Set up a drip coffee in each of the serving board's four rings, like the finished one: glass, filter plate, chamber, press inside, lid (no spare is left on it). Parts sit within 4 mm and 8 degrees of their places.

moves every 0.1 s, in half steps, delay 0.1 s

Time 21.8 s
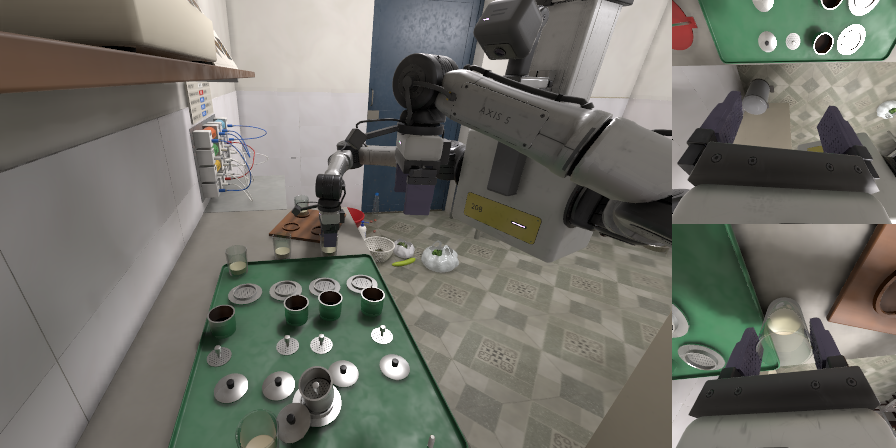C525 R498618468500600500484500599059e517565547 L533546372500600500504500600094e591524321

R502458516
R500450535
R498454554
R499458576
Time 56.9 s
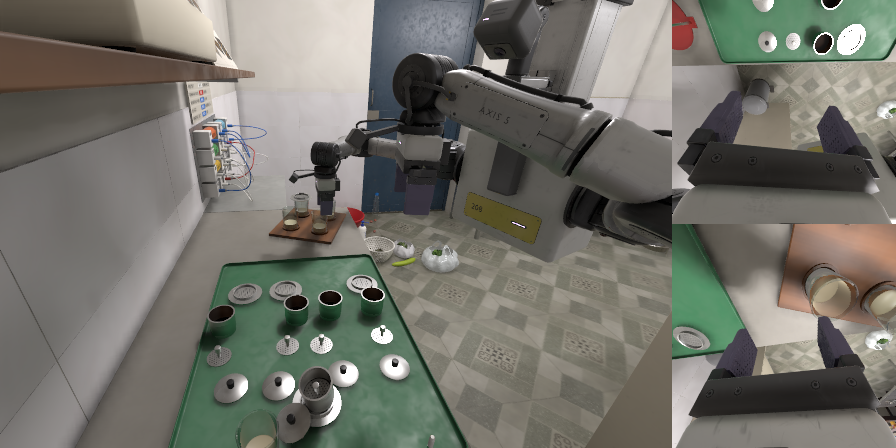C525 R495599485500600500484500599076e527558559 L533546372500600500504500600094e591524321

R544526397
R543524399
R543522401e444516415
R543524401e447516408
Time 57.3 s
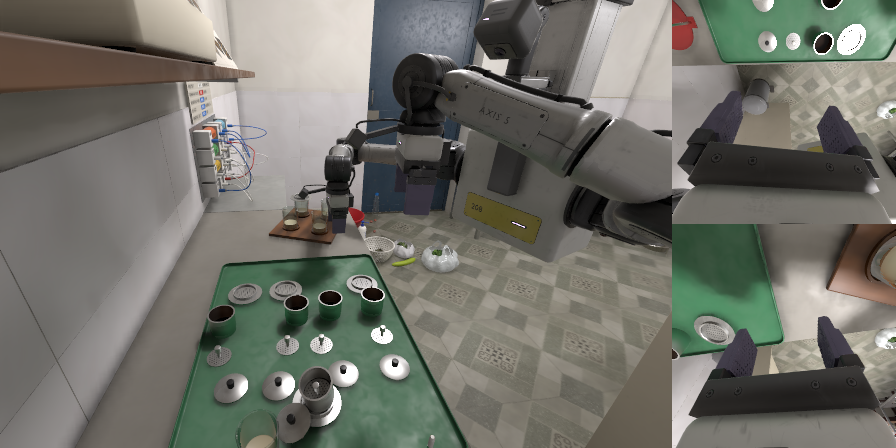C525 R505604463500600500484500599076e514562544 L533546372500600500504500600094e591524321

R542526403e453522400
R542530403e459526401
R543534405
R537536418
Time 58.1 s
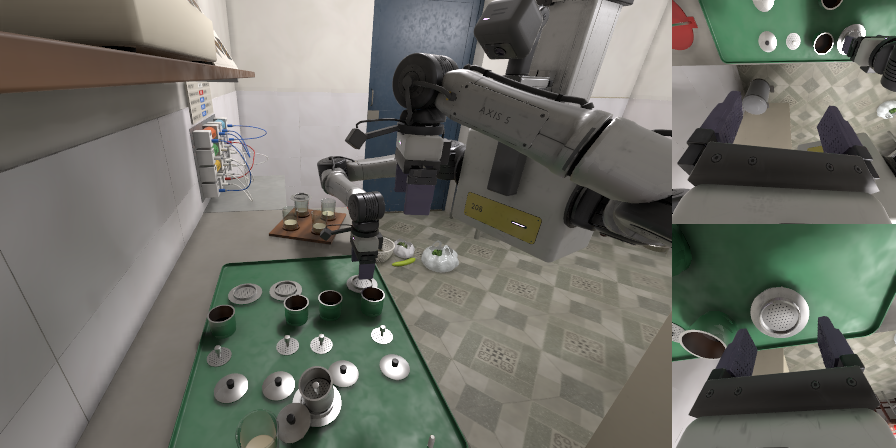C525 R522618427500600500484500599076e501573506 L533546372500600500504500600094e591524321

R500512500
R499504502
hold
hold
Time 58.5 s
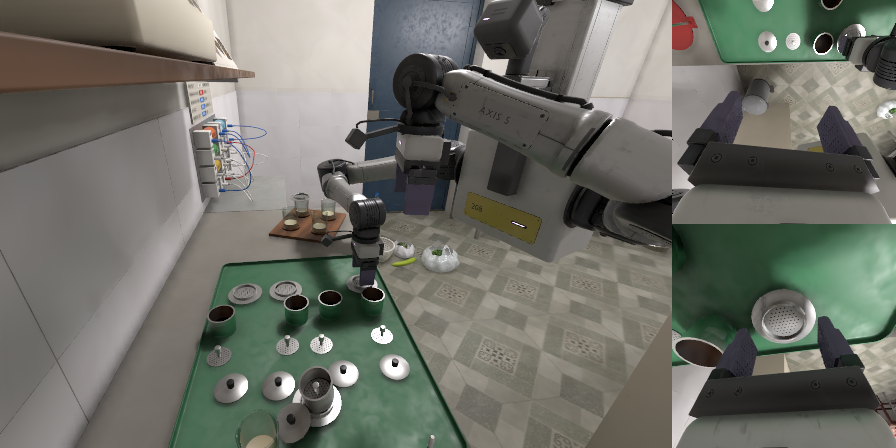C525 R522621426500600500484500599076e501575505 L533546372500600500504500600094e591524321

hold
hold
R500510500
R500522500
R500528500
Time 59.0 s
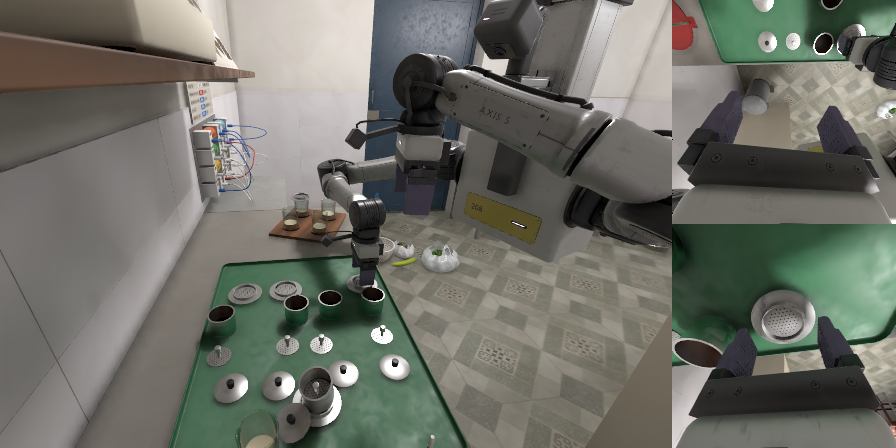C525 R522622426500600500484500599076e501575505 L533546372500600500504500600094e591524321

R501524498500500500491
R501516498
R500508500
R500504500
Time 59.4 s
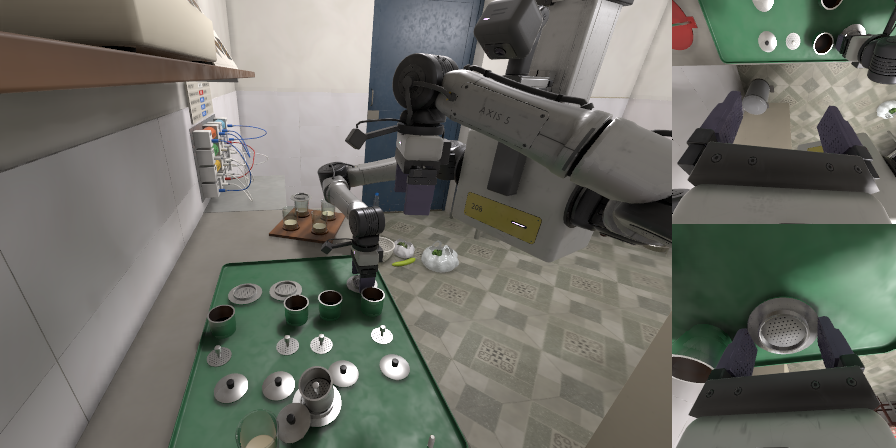C525 R522627426500600500484500599074e502578505 L533546372500600500504500600094e591524321

hold
hold
R500500500500500500483
hold
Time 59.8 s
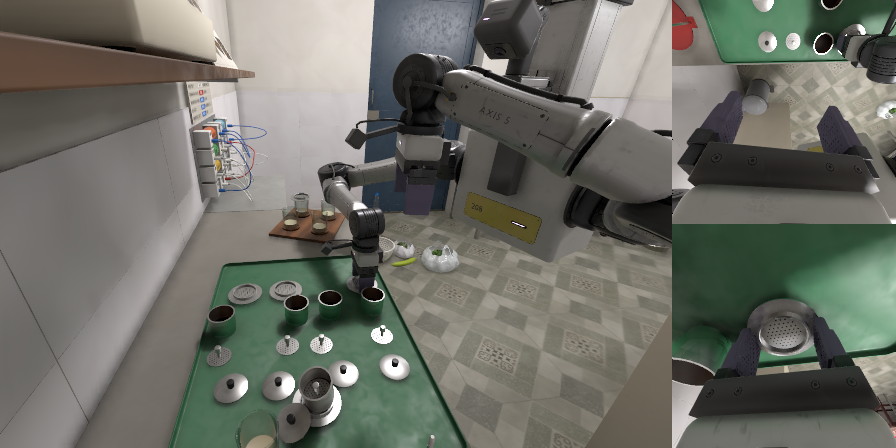C525 R522627426500600500484500599067e502578505 L533546372500600500504500600094e591524321

hold
hold
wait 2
R496482509
R494462519
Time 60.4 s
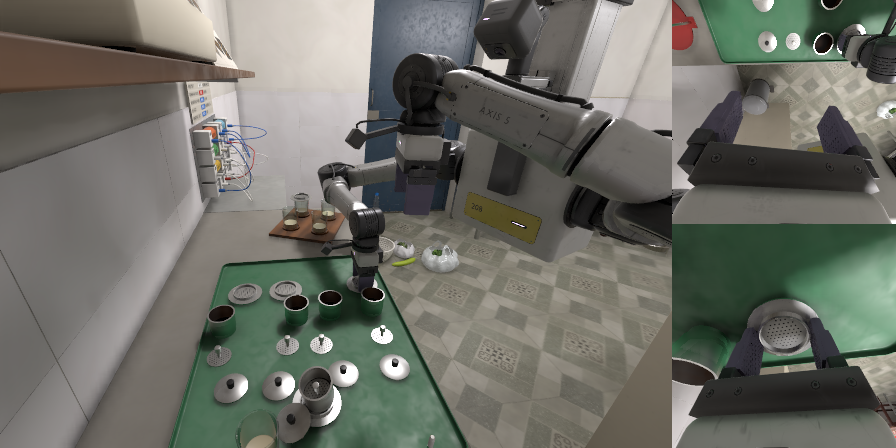C525 R522627426500600500484500599059e502578505 L533546372500600500504500600094e591524321

R490454537
R489454554
R485454572
R481458586
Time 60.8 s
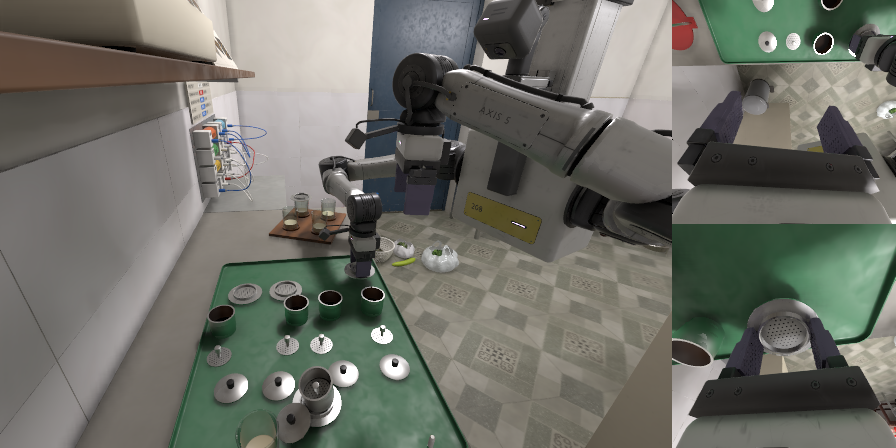C525 R520618434500600500484500599059e502573513 L533546372500600500504500600094e591524321

R479462596
R477466599
R478470602
R479474605
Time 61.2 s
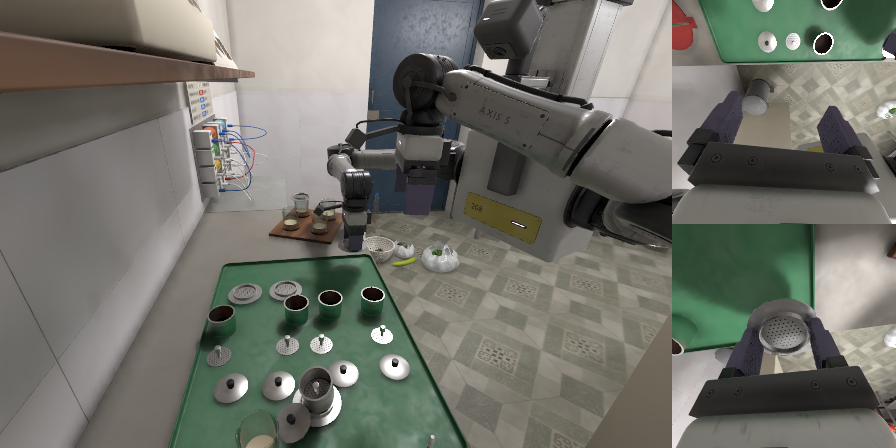C525 R515609454500600500484500599059e510566535 L533546372500600500504500600094e591524321

R479476605
R478478607
R477480604
R476480601
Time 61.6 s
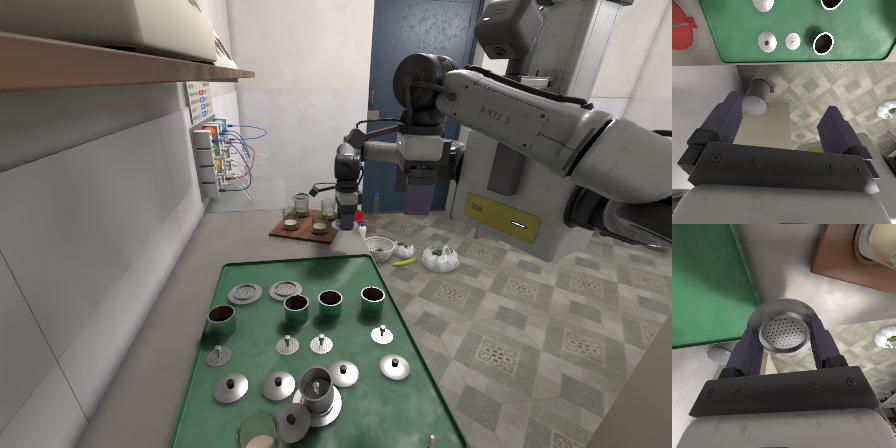C525 R510604477500600499483501599059e525560557 L533546372500600500504500600094e591524321

R476480603
R477482604
R479484605
R477482604e572488539
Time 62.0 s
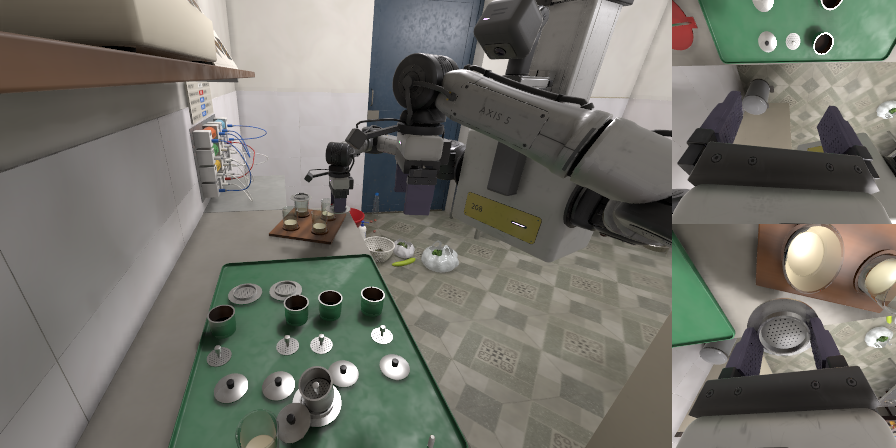C525 R505600499500600500484500599059e543555572 L533546372500600500504500600094e591524321

R477484606e567494530
R476492603
R480502592
R485510577
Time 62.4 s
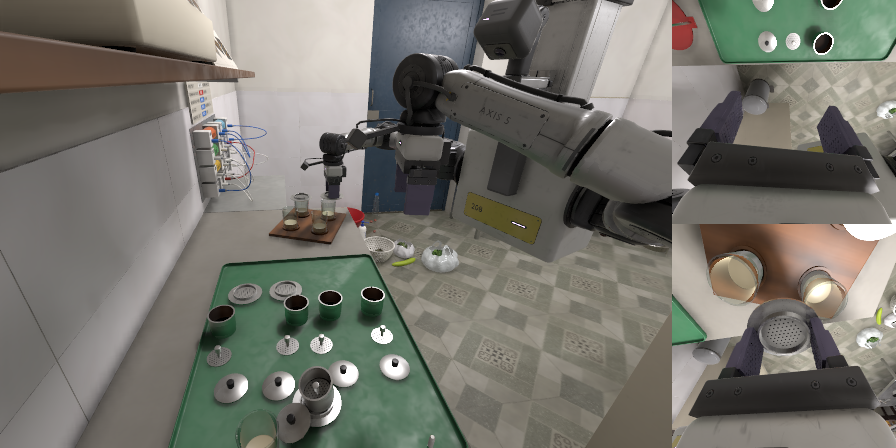C525 R500597522500600499483501599059e558552579 L533546372500600500504500600094e591524321

R489520548
R494524524
R497520507
R499512502
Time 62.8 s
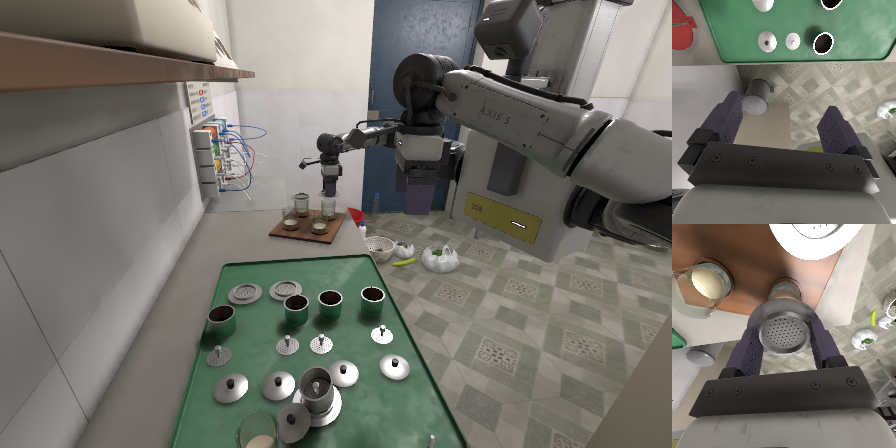C525 R497600534500600500484500599059e564551581 L533546372500600500504500600094e591524321

hold
hold
hold
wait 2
R500504500
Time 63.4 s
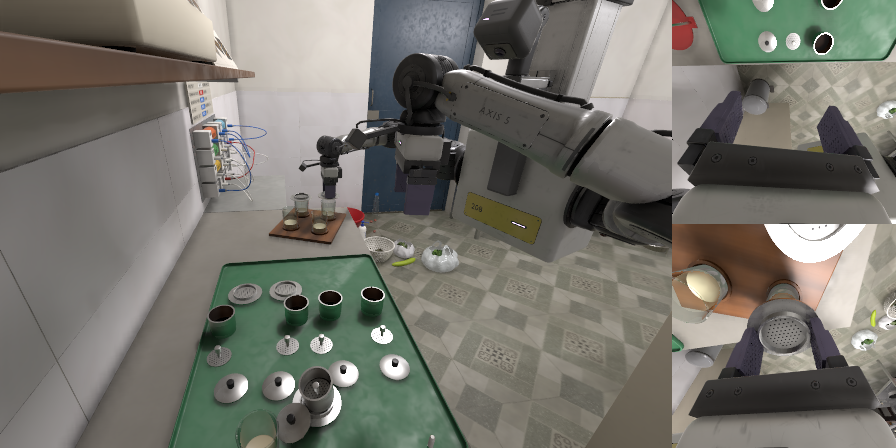C525 R497602534500600500484500599059e564551581 L533546372500600500504500600094e591524321

R500508500
R498510499
R498510499
R500510500
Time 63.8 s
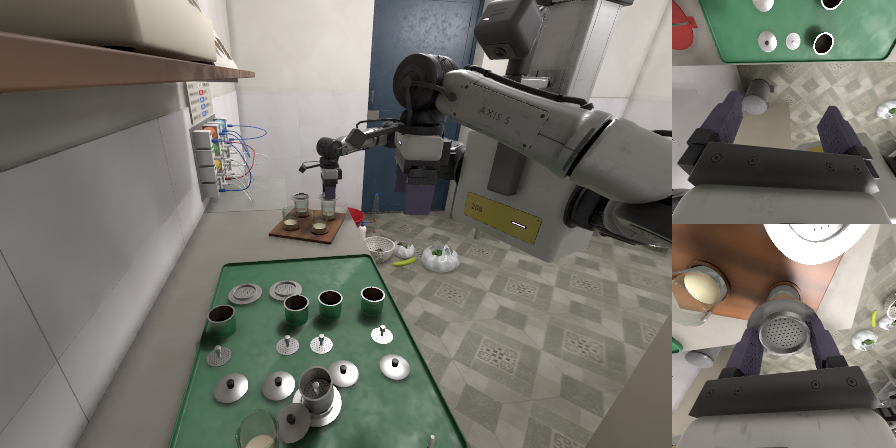C525 R497604534500600500484500599059e563551581 L533546372500600500504500600094e591524321

R500510500
R500508500
R500508500
R499510502
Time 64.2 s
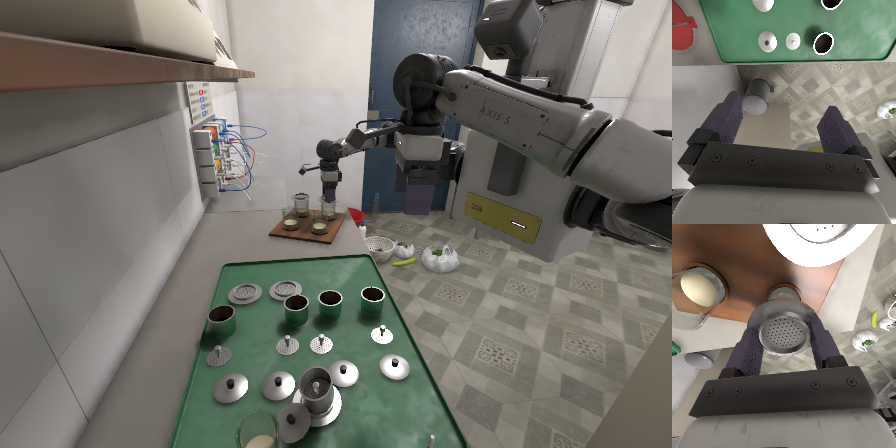C525 R497606534500600500484500599059e563551581 L533546372500600500504500600094e591524321

R500510500
R500508500
hold
hold
hold
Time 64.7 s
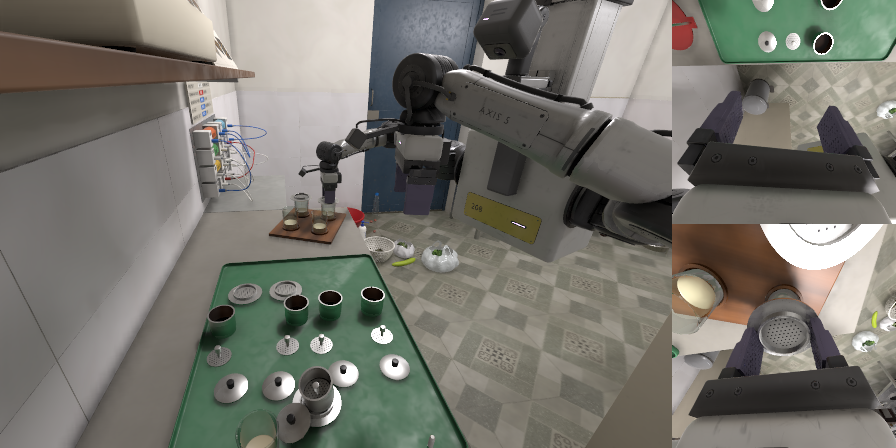C525 R497607534500600500484500599059e563551581 L533546372500600500504500600094e591524321

R502502501500500500514
R502502501500500500513
hold
hold
hold
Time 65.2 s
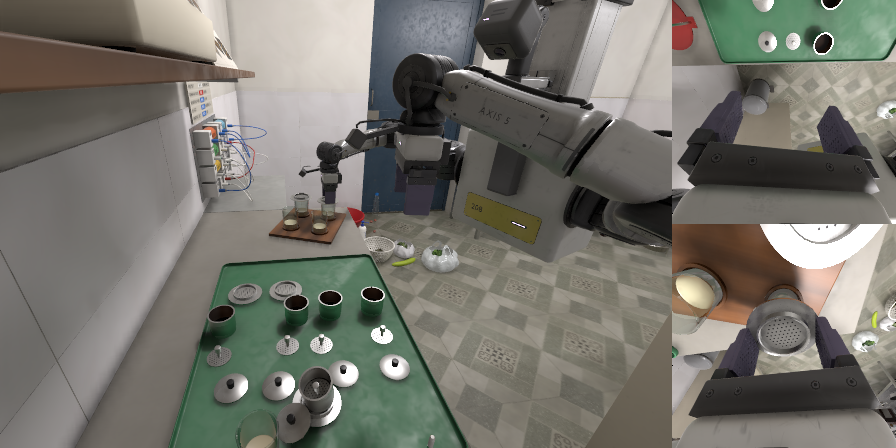C525 R497607534500600500484500599072e563551581 L533546372500600500504500600094e591524321

hold
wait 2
R499480497
R497462492
R492460479
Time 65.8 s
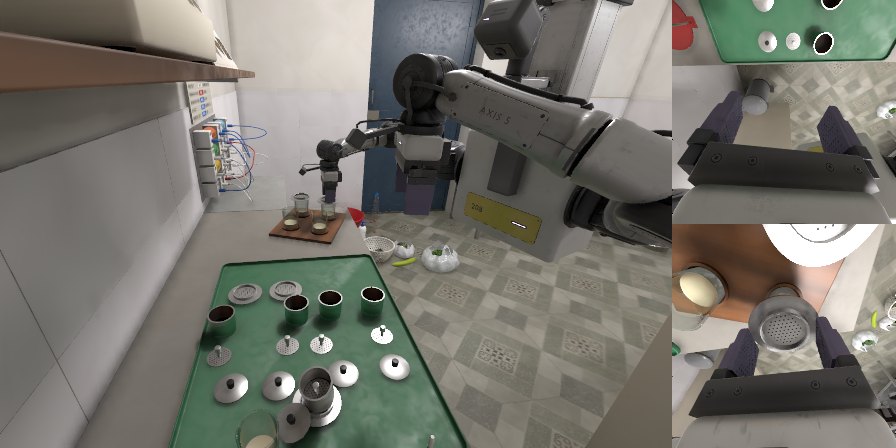C525 R497604534500600500484500599072e563551581 L533546372500600500504500600094e591524321

R487466466
R476474445
R466482430500500500504
R459490416
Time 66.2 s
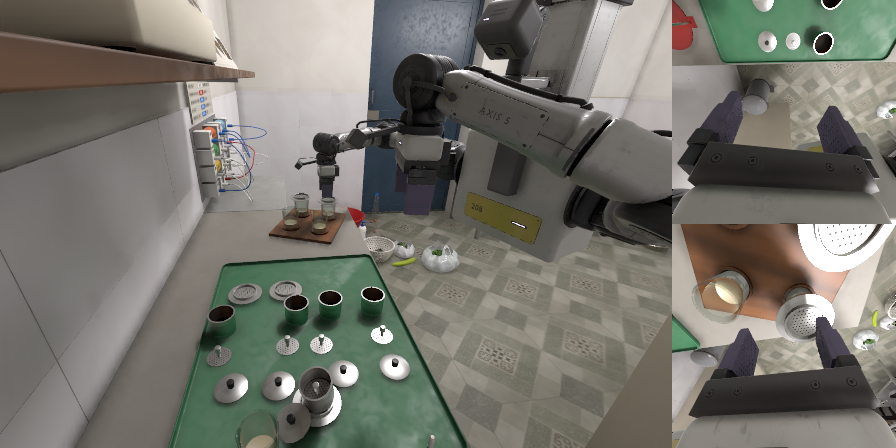C525 R493598524500600500484500599072e557552578 L533546372500600500504500600094e591524321

R457496406
R457502402
R455506401
R455510401e414514433
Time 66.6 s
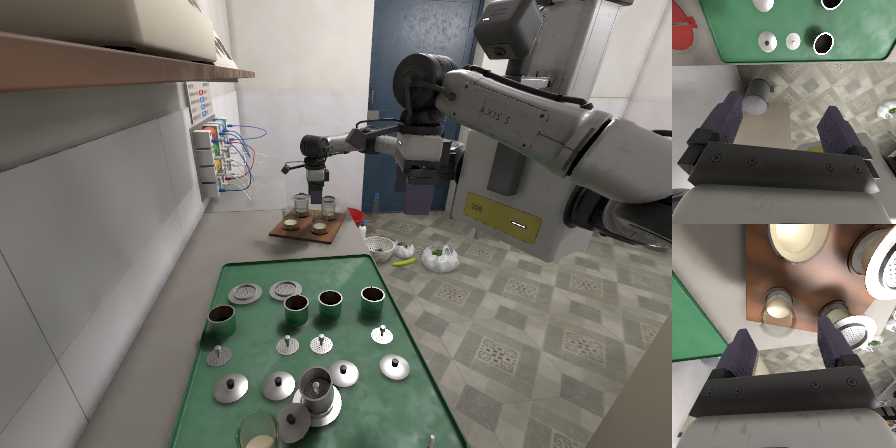C525 R484597504500600500484500599076e538556568 L533546372500600500504500600094e591524321

R454512403e420506429
R455512401e425510422
R456514399
R454514398
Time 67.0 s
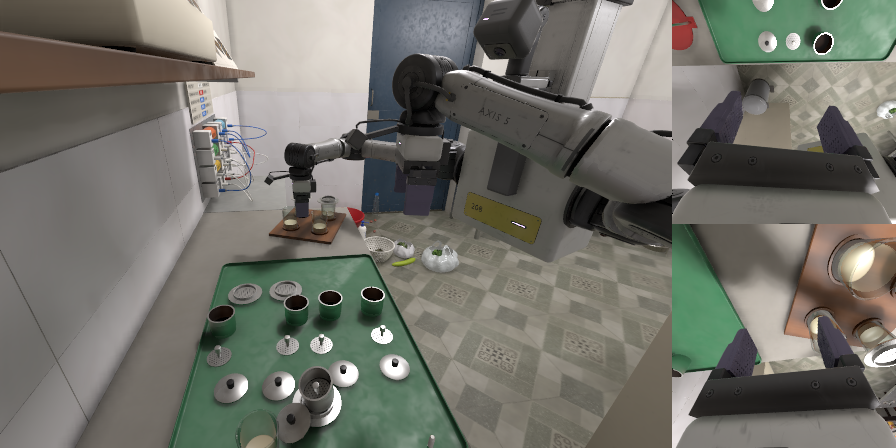C525 R474600482500600500484500599076e520559552 L533546372500600500504500600094e591524321

R454514398
R455516401
R456518403
R457522402
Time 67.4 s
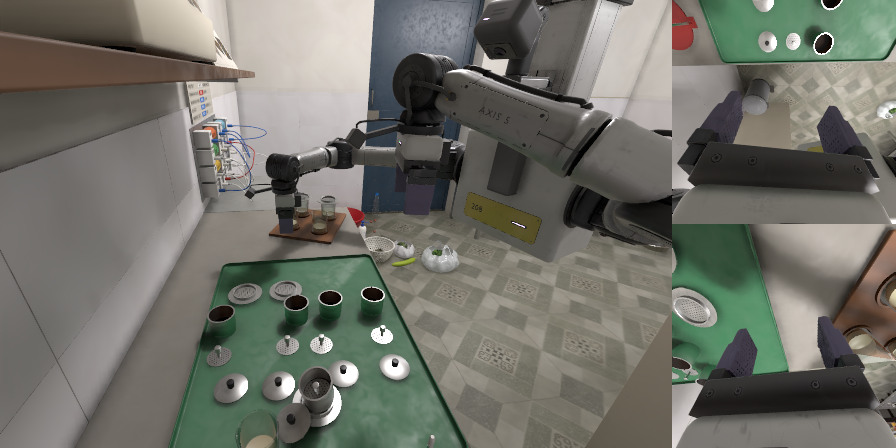C525 R466603462500600500484500599076e507562532 L533546372500600500504500600094e591524321

R457524402
R456522403
R455520405
R455524405
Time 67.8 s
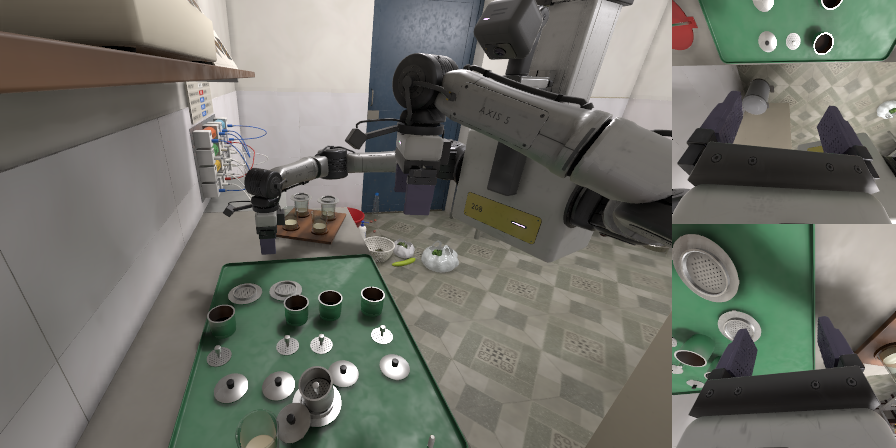C525 R455608438500600500484500599076e500565509 L533546372500600500504500600094e591524321

R454530407
R457532415
R464534429
R477534454
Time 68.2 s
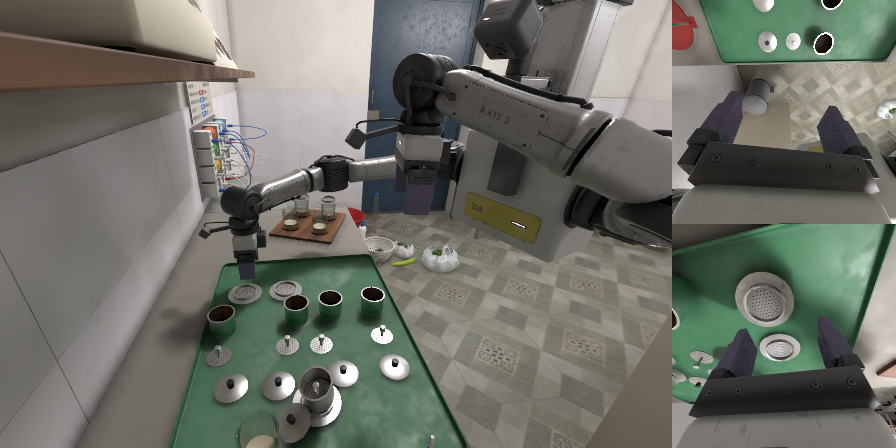C525 R446614418501600500484500599076e499566483 L533546372500600500504500600094e591524321

R488532479
R493524497
R497514501
R499506502
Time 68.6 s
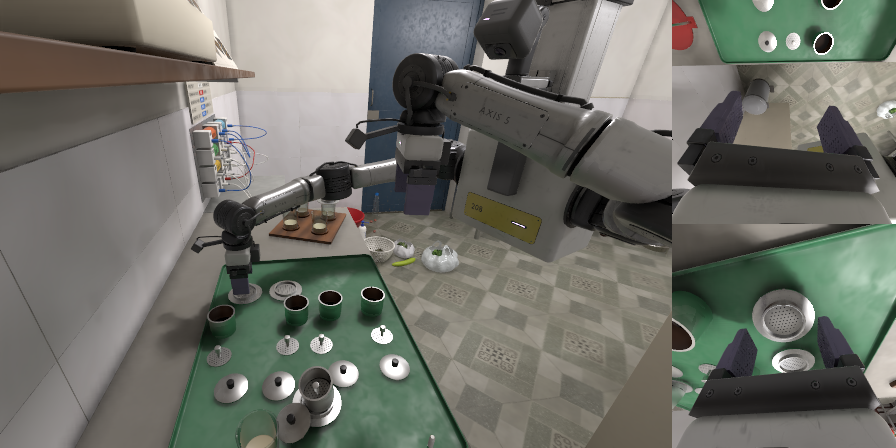C525 R444620414500600500484500599076e501569471 L533546372500600500504500600094e591524321

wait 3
R500500500
hold
hold
R500512500
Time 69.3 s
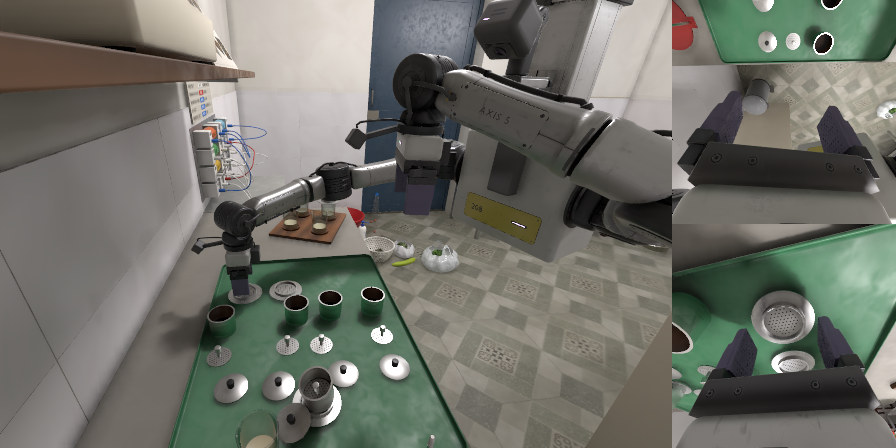C525 R444620414500600500484500599076e501569472 L533546372500600500504500600094e591524321

R501524498
R503528499
R503524499500500500491
R500518500
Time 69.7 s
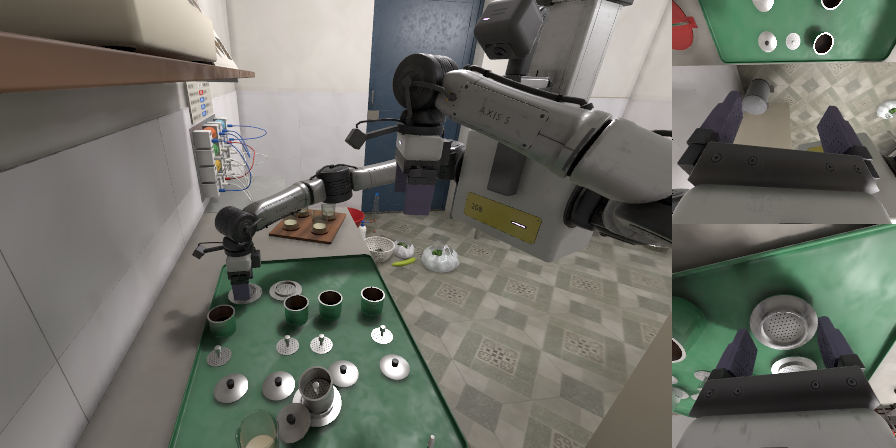C525 R444624413500600500484500599076e502571471 L533546372500600500504500600094e591524321

R498512499
hold
hold
R500500500500500500483
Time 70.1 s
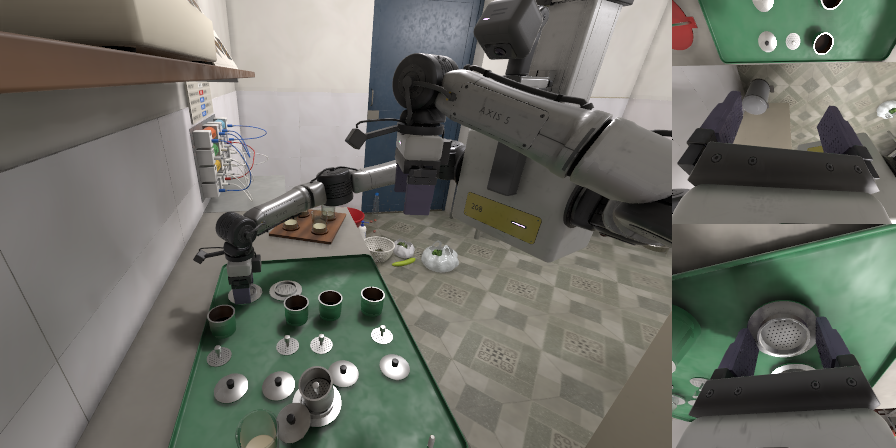C525 R444627413500600500484500599068e502572470 L533546372500600500504500600094e591524321

hold
hold
hold
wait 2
R503482508
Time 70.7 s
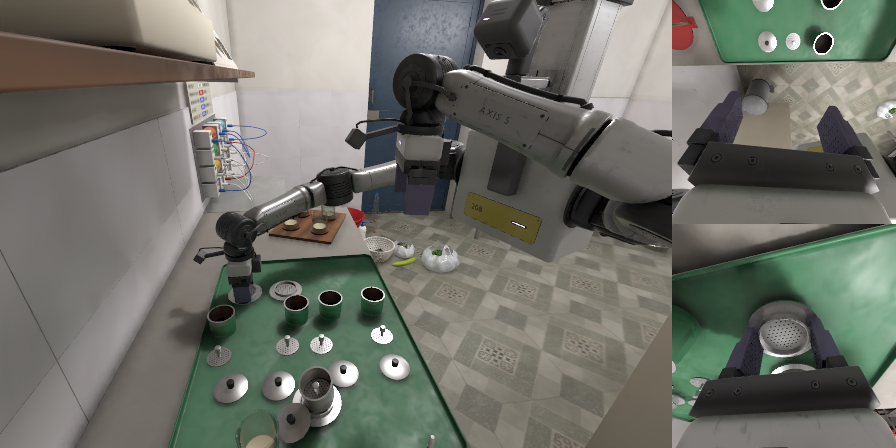C525 R444627413500600500484500599059e502572470 L533546372500600500504500600094e591524321

R505462518
R505450537
R508450554
R513452574
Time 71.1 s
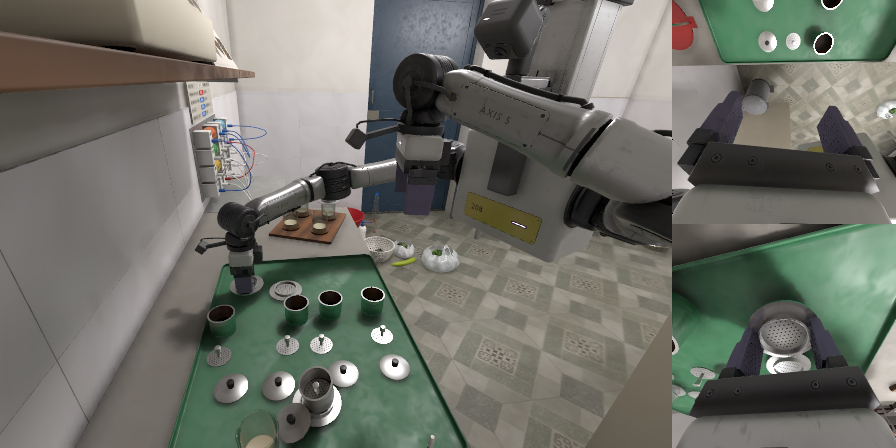C525 R445621417500600500484500599059e500569477 L533546372500600500504500600094e591524321

R517456589
R519462599
R518466600
R519468603
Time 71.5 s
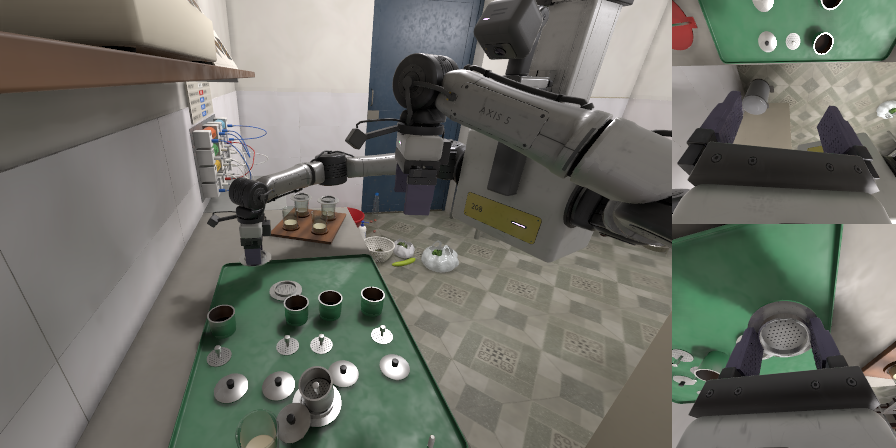C525 R448611436499600500484500599059e499566500 L533546372500600500504500600094e591524321

R519468605
R520470606
R522474607
R522476607
